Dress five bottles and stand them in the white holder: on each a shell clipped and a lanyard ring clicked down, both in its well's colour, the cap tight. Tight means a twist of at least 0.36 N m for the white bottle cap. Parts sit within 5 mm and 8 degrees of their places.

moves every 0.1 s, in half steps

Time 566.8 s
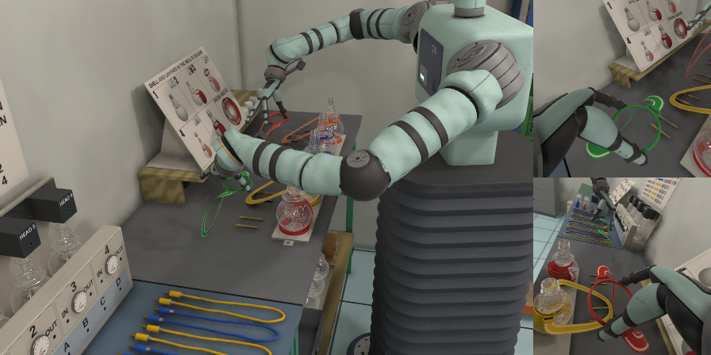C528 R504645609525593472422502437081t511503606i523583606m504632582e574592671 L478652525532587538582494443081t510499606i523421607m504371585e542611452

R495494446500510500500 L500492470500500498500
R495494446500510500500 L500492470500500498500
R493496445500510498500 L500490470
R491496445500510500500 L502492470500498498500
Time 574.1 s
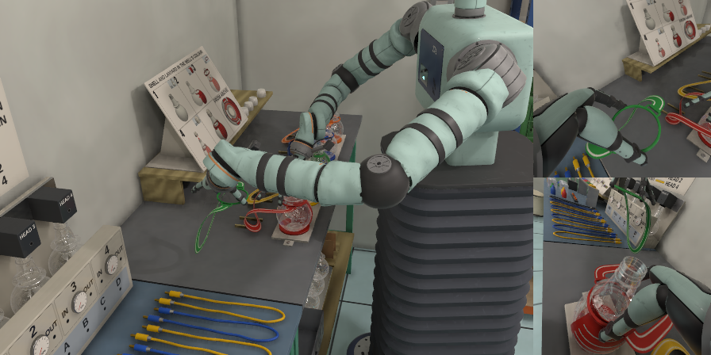C528 R514678552512593466409497458081t509502606i523582606m504632582e560627643 L477648504534585541584492446081t510499606i523421607m504371585e547608442

R502498500500500500500t507509502
R502496500t503509501i498494501
Rt497510501
hold
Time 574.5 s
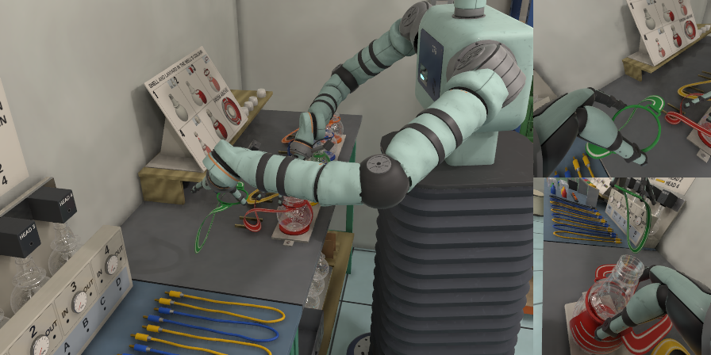C528 R514678552512593466409497458081t513501606i522582607m504632582e560627643 L477648504534585541584492446081t510499606i523421607m504371585e547608442

Rt494512501i500495501
hold
hold
Rt501510501
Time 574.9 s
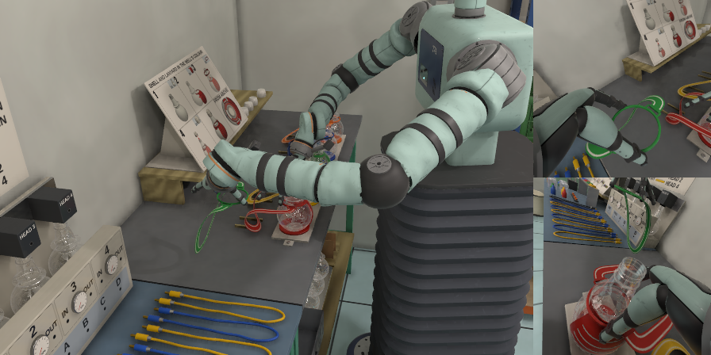C528 R514678552512593466409497458081t507502606i522581607m504632582e560627643 L477648503534585541584492446081t510499606i523421607m504371585e547608442

Rt503510501
Rt505510502
R502500500500500500500t507509502i499495501
R502504500502500498500
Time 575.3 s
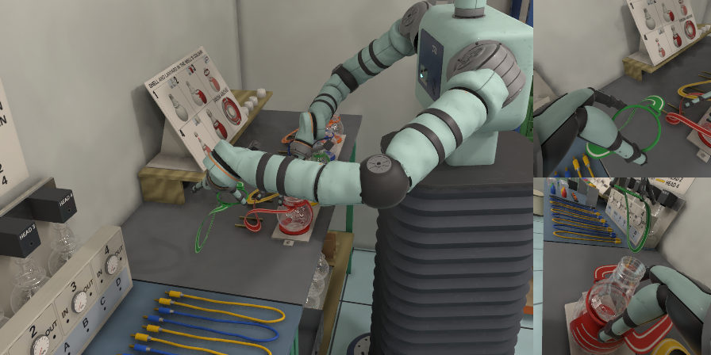C528 R514678552513593466409497458081t511502606i522581607m504632582e560627643 L477648504534585541584492446081t510499606i523421607m504371585e547608442

R502506500
R502506500502500498500
R502508498502500496500
R502508498
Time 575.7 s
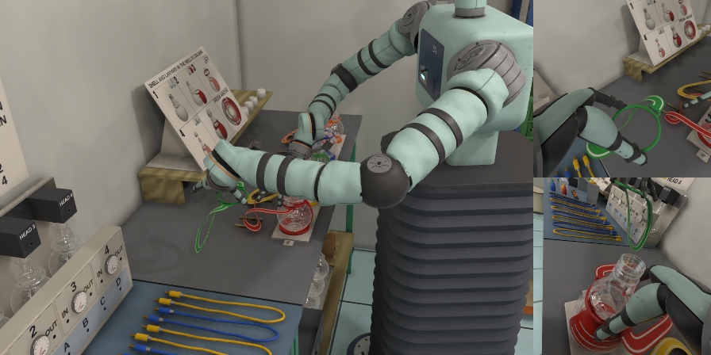C528 R513679552514593467409499458081t514501606i522582607m504632582e559626643 L477648504534585541584492446081t510499606i523421607m504371585e547608442

hold
R504506500i499494501
Rt500509501
hold
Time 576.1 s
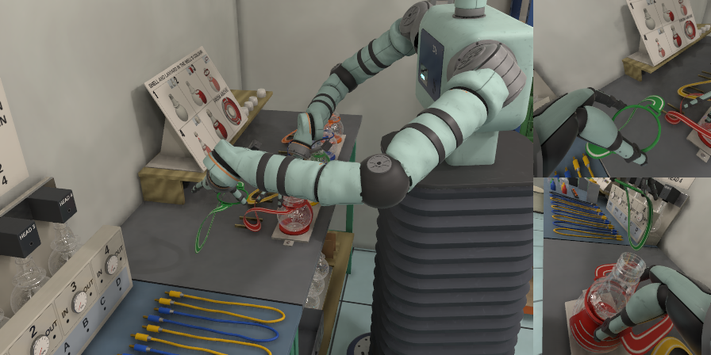C528 R513679552515593467409500458081t514500606i522582607m504632582e559626643 L477648504534585541584492446081t510499606i523421607m504371585e547608442

hold
Rt500510502
hold
hold
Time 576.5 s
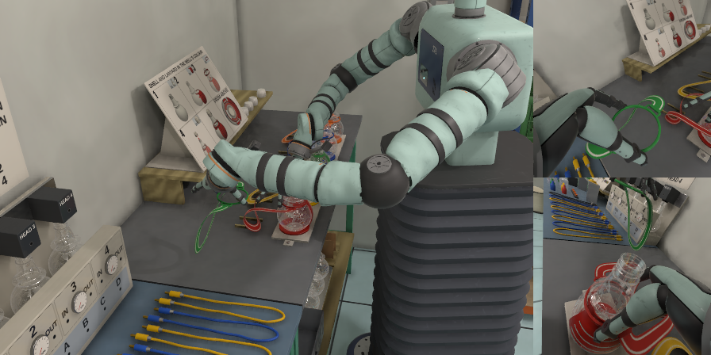C528 R513679552515593467409499458081t514499606i522581607m504632582e559626643 L477648504534585541584492446081t510499606i523421607m504371585e547608442

R504502498t501511502
R504498498
R504492500
R504490500
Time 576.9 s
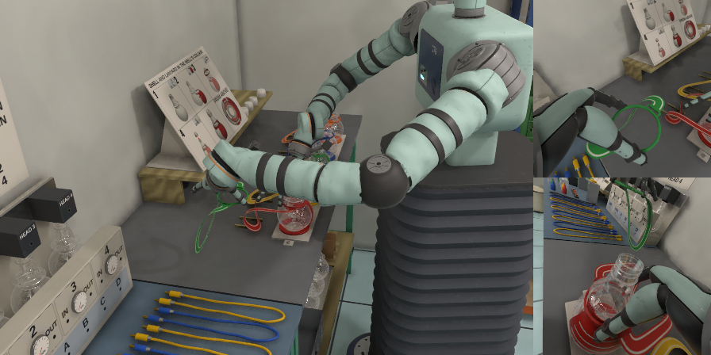C528 R514679552515593468409500458081t514500606i522581607m504632582e559626643 L477649504534585541584492446081t510499606i523421607m504371585e547608442

hold
R504494500
hold
hold
hold
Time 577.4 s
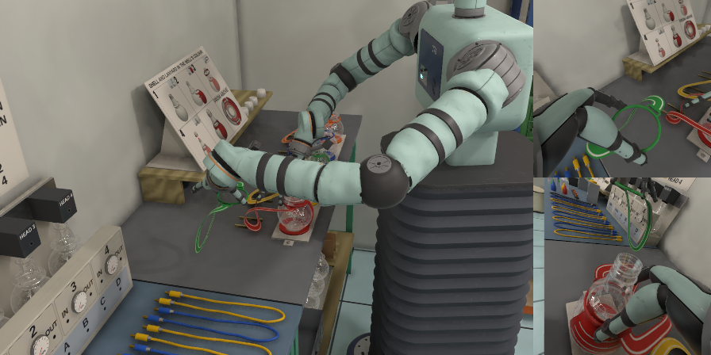C528 R514678552515593468409500458081t514500606i522581607m504632582e559626643 L477648503534585541584492446081t510499606i523421607m504371585e547608441

R500500500
R502504500
R502504500
R502504502
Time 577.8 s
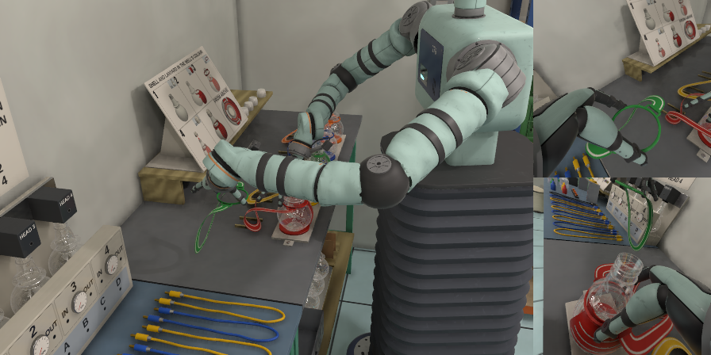C528 R514679552515593468409500458081t514499606i522581607m504632582e559626643 L477648504534585541584492446081t510499606i523421607m504371585e547608442

hold
hold
hold
Rt498491498i499504499
Rt498490497i499505499
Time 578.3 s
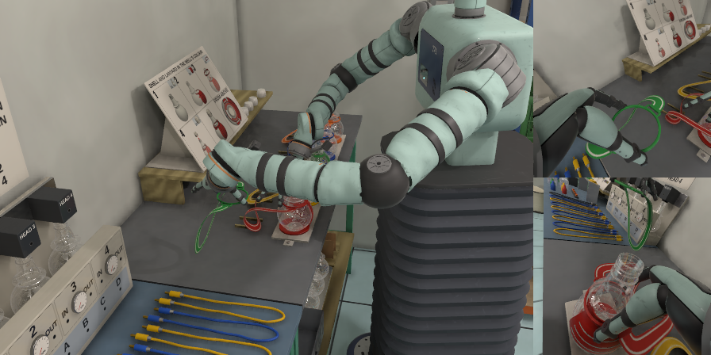C528 R513679552515593467409500458081t514498606i522581607m504632582e559626643 L477648504534585541584492446081t510499606i523421607m504371585e547608442

R504502498t497488496i498506498
Rt499494498i499505498
Rt499499500i499504499
Ri499501500
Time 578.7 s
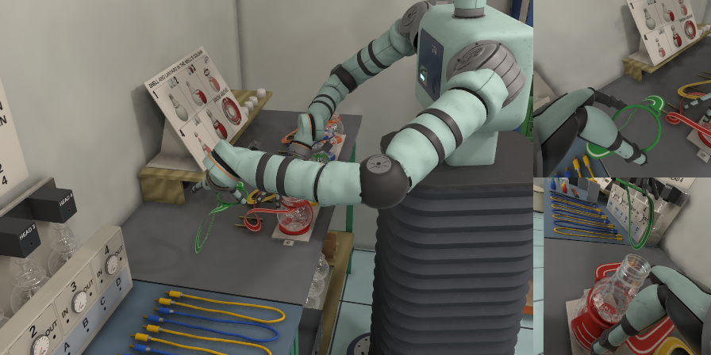C528 R514680552515593468409500458081t512488603i520586605m504632582e559627642 L477648503534585541584492446081t510499606i523421607m504371585e547608442

Rt500501500i498501500
Rt500499500i499503499
hold
hold
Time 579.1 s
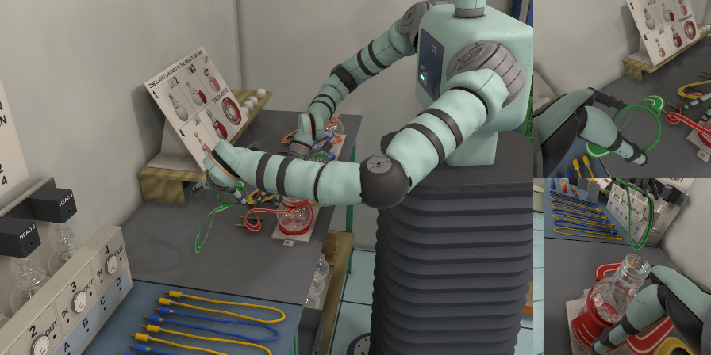C528 R514680552515593468409500458081t511489603i519590604m504632582e559627642 L477648503534585541584492446081t510499606i523421607m504371585e547608442

hold
hold
R502470502i499501500
R502442502
R502424500
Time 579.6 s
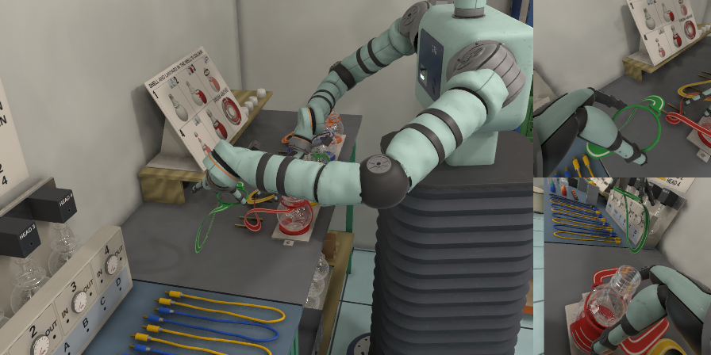C528 R514674552515593468409500458081t511488603i518590604m504632582e558624644 L477648504534585541584492446081t510499606i523421607m504371585e547608442

R502408500
R501392508506504502500
R501388522512510507500
R494422564519516509500
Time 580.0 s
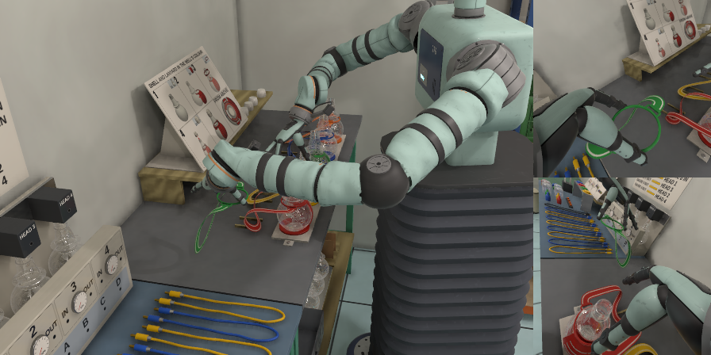C528 R513651554511595471408499462081t511488603i518590604m504632582e553613647 L477648504534585541584492446081t510499606i523421607m504371585e547608442

R489462606528520508500e513436553
R487480619528520506500e526440558
R487488617524518505500e537450554
R489490608520516503500
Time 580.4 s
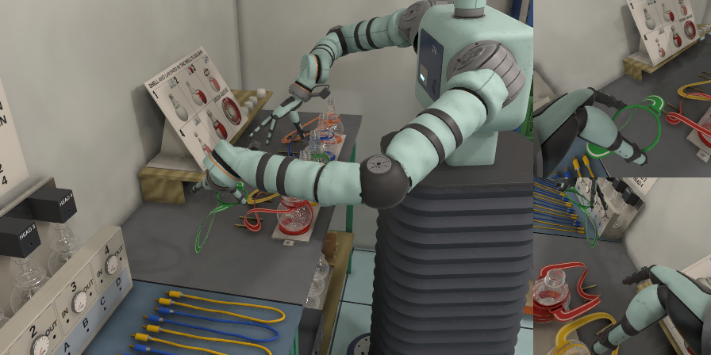C528 R510646579502599488403499475081t511488603i518590604m504632582e558600660 L477648504534585541584492446081t510499606i523421607m504371585e547608441

R492492596516514501500
R495492582512512501500
R498490570510510501500
R500492558508510502500
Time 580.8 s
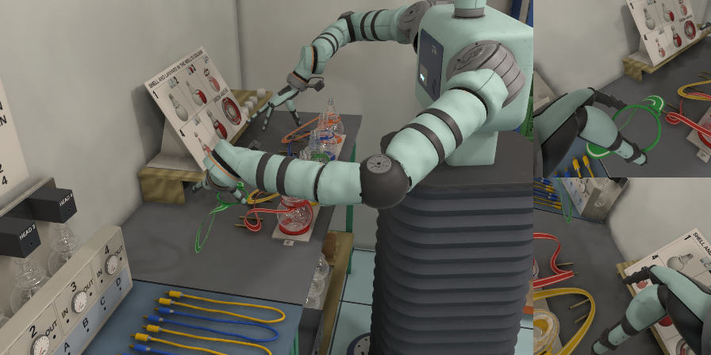C528 R508645598501600498401500485081t511488603i518590604m504632582e567592668 L477648504534585541584492446081t510499606i523421607m504371585e547608441

R503496544506510502500
R505496522
R502496506
hold
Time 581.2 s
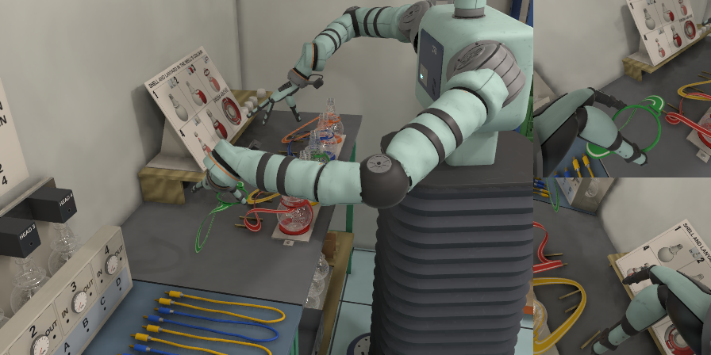C528 R509644604500600500401500489081t511488603i518590604m504632582e571590670 L477648504534585541584492446081t510499606i523421607m504371585e547608442

hold
hold
hold
hold
R504496498
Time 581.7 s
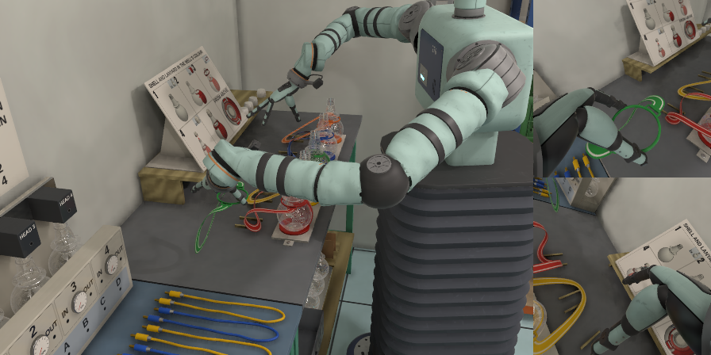C528 R508644604500600500401500489081t511488603i518590604m504632582e570590670 L477648504534585541584492446081t510499606i523421607m504371585e547608442

hold
hold
hold
B500498500
B499492499
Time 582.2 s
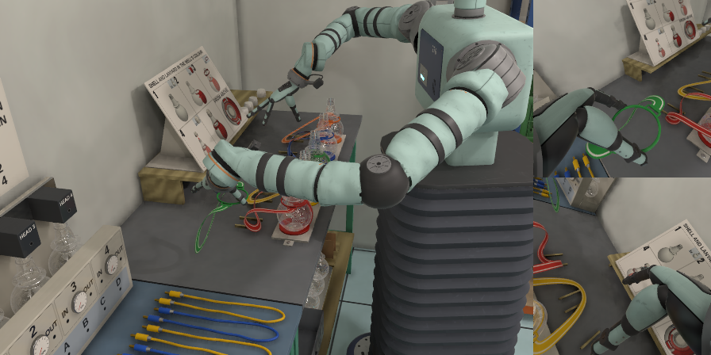C528 R508644604500600500401500489081t511488603i518590604m504632582e570590670 L477648504534585541584492446081t510499606i523421607m504371585e547608442

R502498502 B497483498
B495474498
B494466497
B492459496
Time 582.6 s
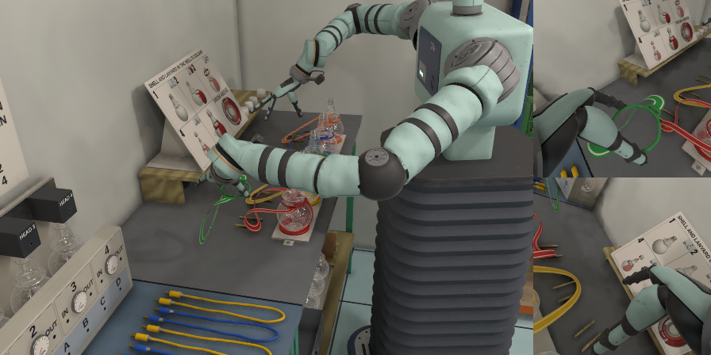C528 R511644615500600500401500490081t511488603i518590604m504632582e574590682 L478649515534584541584492446081t510499606i523421607m504371585e549608453

B491452496
B490446495
B489442495
B489438494
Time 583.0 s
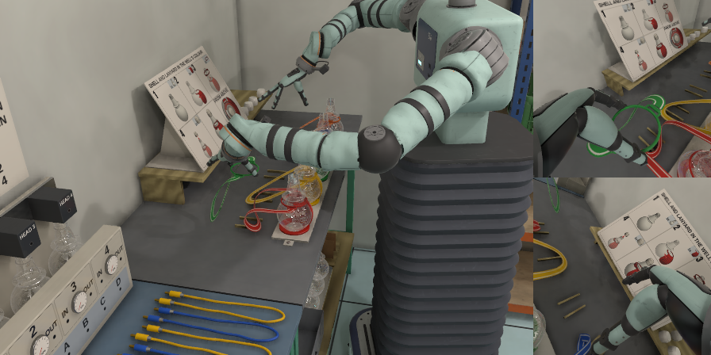C528 R517644640500600500400500491081t511488603i518590604m504632582e580590706 L483649541535585540583492445081t510499606i523421607m504371585e552608477

B488435494
B488434494
B488434494
B488434494
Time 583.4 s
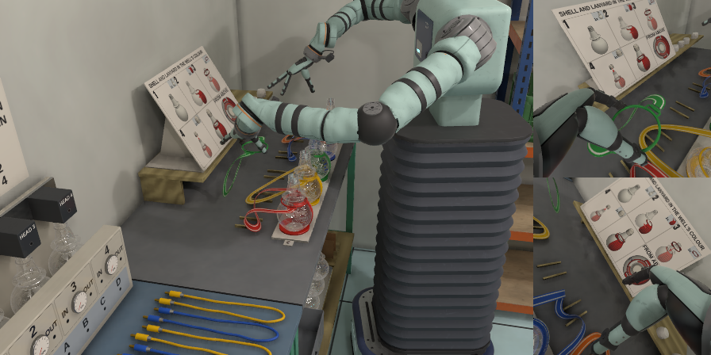C528 R525644672500600500400500493081t511488603i518590604m504632582e589590735 L489648573536585540582492443081t510499606i523421607m504371585e557608508

B488437494
B489441494
B490445495
B491450496
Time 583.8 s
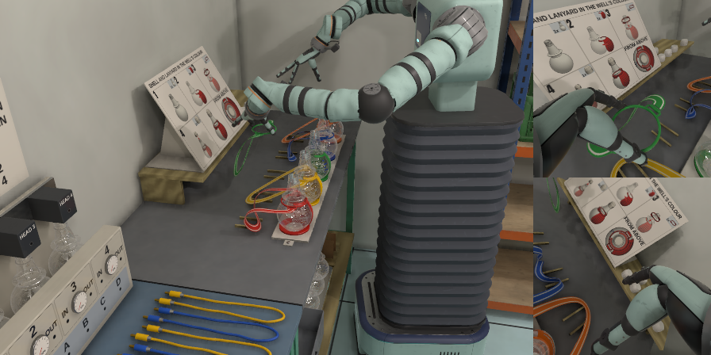C528 R532644701500600500400500495081t511488603i518590604m504632582e598590762 L495648602536585539581492442081t510499606i523421607m504371585e562608536

B492457496
B493464496
B495472497
B497481499
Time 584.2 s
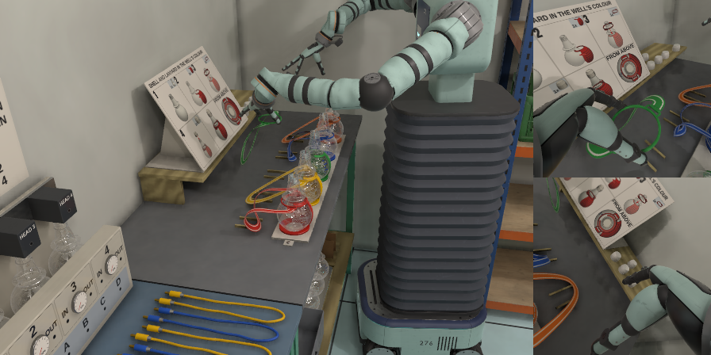C528 R537644718500600500400500496081t511488603i518590604m504632582e603590779 L499648620537585538580492441081t510499606i523421607m504371585e565608553

B498490499
hold
hold
hold
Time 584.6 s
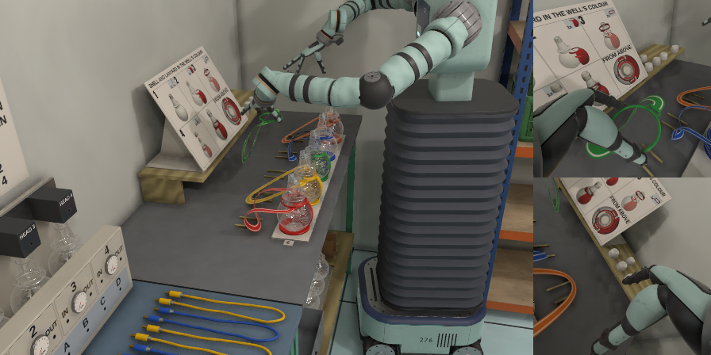C528 R538644720500600500400500496081t511488603i518590604m504632582e604590782 L499649622537585539580492441081t510499606i523421607m504371585e565608555

hold
hold
hold
hold
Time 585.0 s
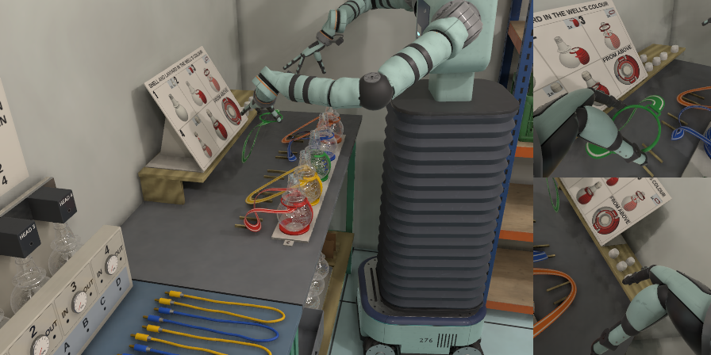C528 R538644720500600500400500496081t511488603i518590604m504632582e605590782 L499648622537585539580492441081t510499606i523421607m504371585e565608555

hold
hold
R477500509509504489500t501506502i502494501m501469521 L508498497500496500500
R452506523517508479500t501512502i502489502m502447523 L516498499500494500500
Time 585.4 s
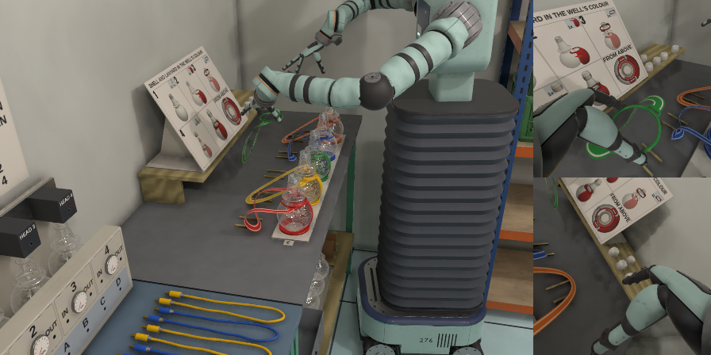C528 R536644721503600503400503497081t511489603i518589604m504627588e602590780 L500648622536585539581492442081t510499606i523421607m504371585e566608554

R430512536515506483500t501513501i502488501m502450517 L518500499500492498500
R413516551509504491500t501512500i501489500m501471504 L522502495500488498500
R406518566502504498500i501496500m500489500 L530500496500486498500
R405516574496502506500t500499500i500496500m500495500 L538500496500484496500
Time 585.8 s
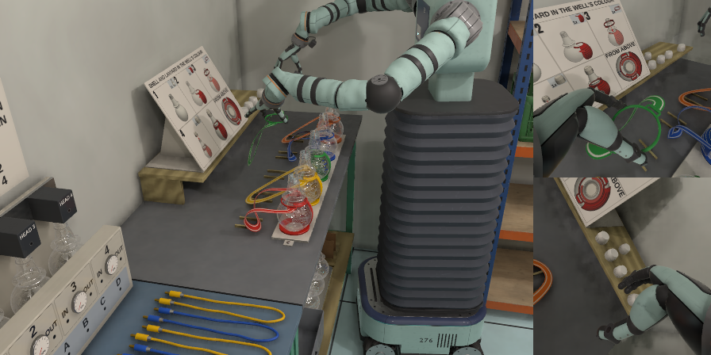C528 R518649732513599509401513502060t513504604i520575605m506578605e593592775 L504649621534584542586491449081t510499606i523421607m504371585e570608549

R413510579491500513500t500499500m500496500 L540500497500482496500
R421502577491500515500i500499500m500499500 L540502495500482498500
R428498570491500515500t500505500i500498500m500497500 L538502494500482498500
R434500558493500516500t500500499i500501500m500499500 L536502496500482496500
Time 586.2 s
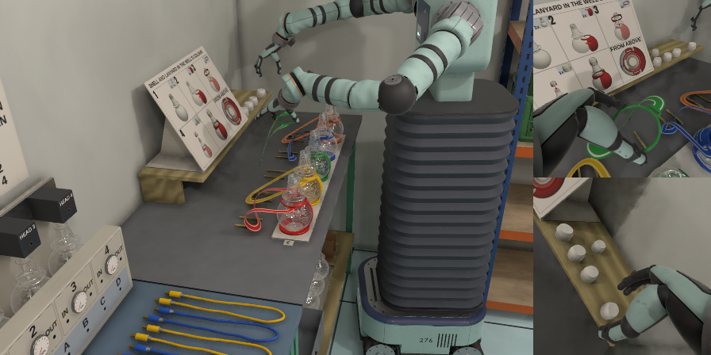C528 R499650748506600501400506501058t513504605i520574605m506575605e589596771 L513650621529584546592489462081t510499606i523421607m504371585e576606542

R449516543497500512500t500504500i500497500m500497500 L536504494500484496500
R464530528t500499500i500501500m499500500 L536504494500486498500
R483538515t500500501m500501500 L536506494500492498500
R498536506502502504500i500501500m500501500 L535506492
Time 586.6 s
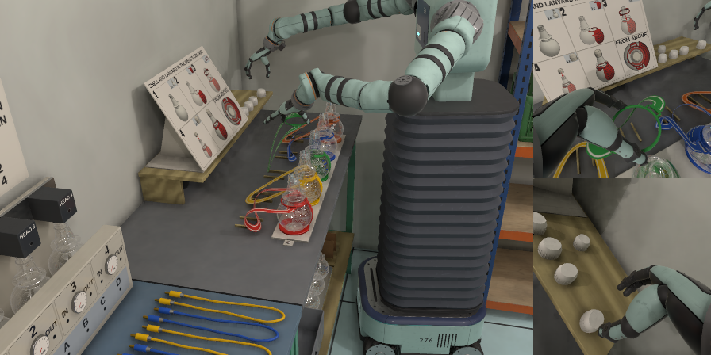C528 R490657755501600500400501501056t513505605i520573605m505573605e585601766 L520652620526583549595487472081t510499606i523421607m504371585e581606537

R504520500 L535506492
R504506500 L535506492
Rt500500499 L532506494
L533506492
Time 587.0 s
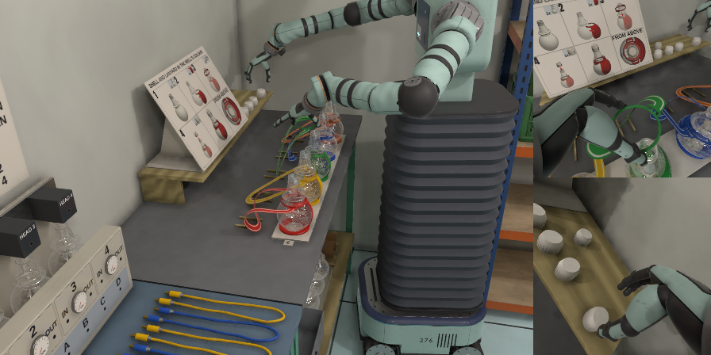C528 R490660755500600500400500502056t513505605i520574605m505574605e585602766 L527654618526583549595487472081t510499606i523421607m504371585e586605533

L533506492
L530506494
L520502495
L508498499
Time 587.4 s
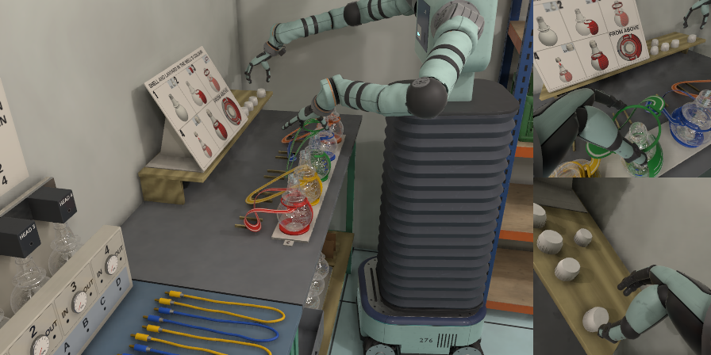C528 R490660755500600500400500502056t513505604i520574605m505574605e585602766 L533655617526583549595487472081t510499606i523421607m504371585e590605531

hold
hold
hold
hold
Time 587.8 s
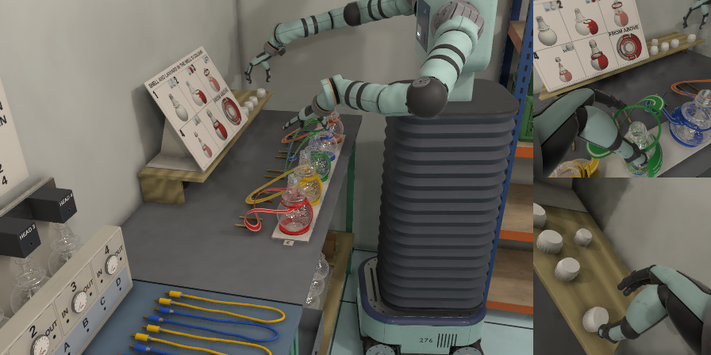C528 R490660755500600500400500502056t513505604i520574605m505574605e585602766 L533655617526583549595487471081t510499606i523421607m504371585e590605531

hold
L504502502
L504508504500500502500
L502508504502498504500
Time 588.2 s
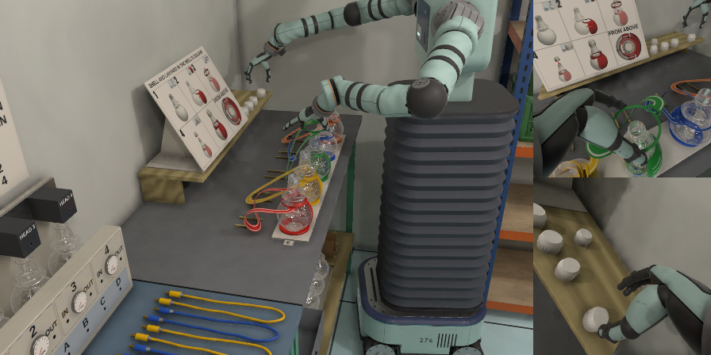C528 R490660755500600500400500502056t513505604i520574605m505574605e585602766 L533657617525583549595488471081t510499606i523421607m504371585e590606531

L502510504
L502518502
L502528500
L502534500
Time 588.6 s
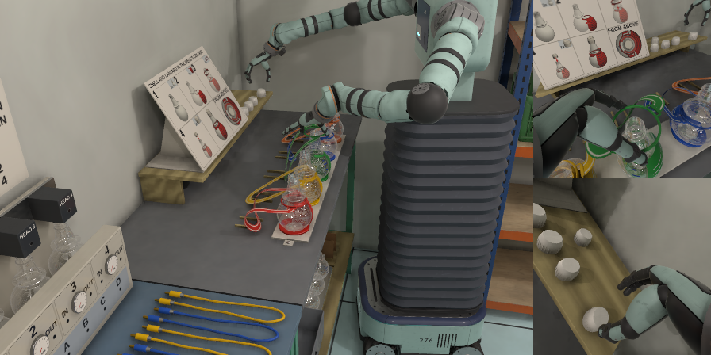C528 R490660755500600500400500502056t513505604i520574605m505574605e585602766 L533661618524583550595489472081t510499606i523421607m504371585e591609532

L502534500
L502532500
L504528500
L502524498
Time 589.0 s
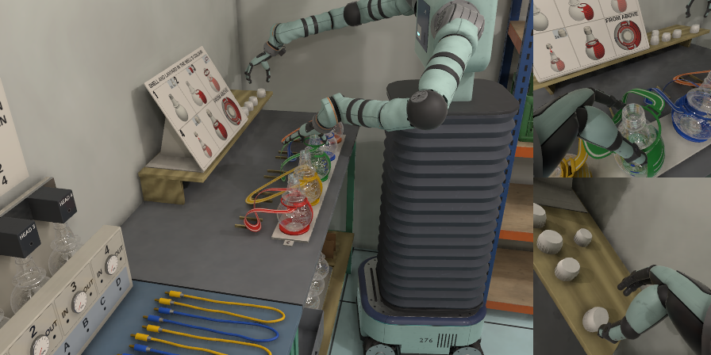C528 R490660755500600500400500502056t513505604i520574605m505574605e585602766 L533669618524583550595489472081t510499606i523421607m504371585e592614534

L502520500
L502516500
L502512498
L502508498
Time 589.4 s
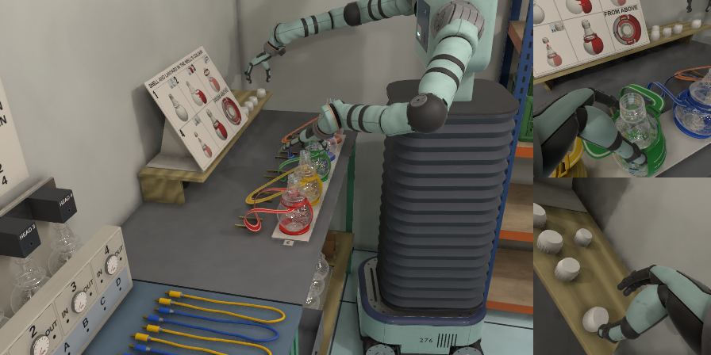C528 R490660755500600500400500502056t513505604i520574605m505574605e585602766 L533673618524583550595489472081t510499606i523421607m504371585e592616535

L502506500
L502506500
L502504500
L502504500
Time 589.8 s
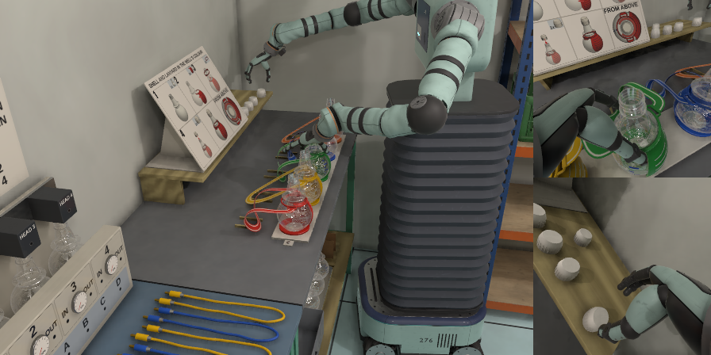C528 R490660755500600500400500502056t513505604i520574605m505574605e585602766 L533675618524583550595489472081t510499606i523421607m504371585e592617536

L502504500
L502504500
L502504500
hold
